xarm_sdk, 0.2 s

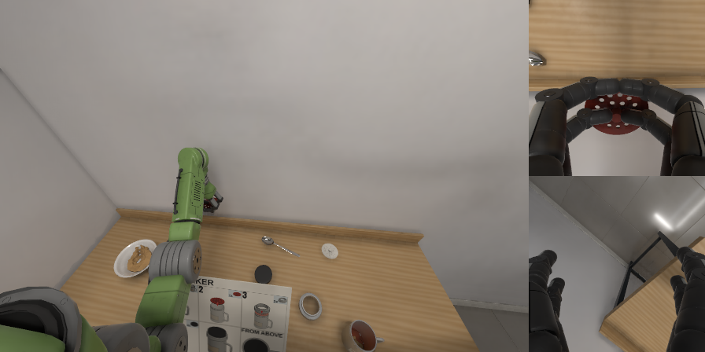R 235 -869 299, 7 -23 -97, -64 74 -22, 126, tips 18 -74 147, 18 74 147, -18 74 147, -18 -74 147. L 573 292 241, 0 0 -100, 4 100 0, 0, tips 19 8 130, 18 -4 130, -18 -12 130, -18 12 130. Base. Head 6 41. Camera 117 6 843, 75 8 -66, 11 -99 0
right.set_servo_cartesian([234.7, -868.7, 298.9, -167.3, -5.7, -140.7])
right.set_gripper_position(850)
right.move_thumb(18.4, -73.9, 146.7)
right.move_index(18.4, 73.7, 146.7)
right.move_middle(-18.4, 73.7, 146.7)
right.move_ring(-18.4, -73.7, 146.7)
left.set_servo_cartesian([572.5, 291.8, 241.2, 180.0, -0.1, 177.7])
left.set_gripper_position(0)
left.move_thumb(18.6, 7.8, 129.9)
left.move_index(18.4, -4.0, 130.1)
left.move_middle(-18.4, -11.7, 130.0)
left.move_ring(-18.4, 12.1, 130.0)
base.move(0.0, 0.0, 0.0)
head.move(6.3, 41.0)

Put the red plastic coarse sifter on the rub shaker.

right.set_servo_cartesian([234.7, -868.5, 299.0, -167.2, -5.6, -140.7])
right.move_thumb(18.4, -73.8, 146.7)
right.move_index(18.4, 73.6, 146.7)
right.move_middle(-18.4, 73.6, 146.7)
right.move_ring(-18.4, -73.6, 146.7)
left.set_servo_cartesian([572.2, 248.9, 254.0, 180.1, -0.2, 173.7])
left.move_thumb(18.4, 5.2, 128.2)
left.move_index(18.4, 0.9, 126.6)
left.move_middle(-18.4, -6.1, 127.6)
left.move_ring(-18.4, 6.5, 127.7)
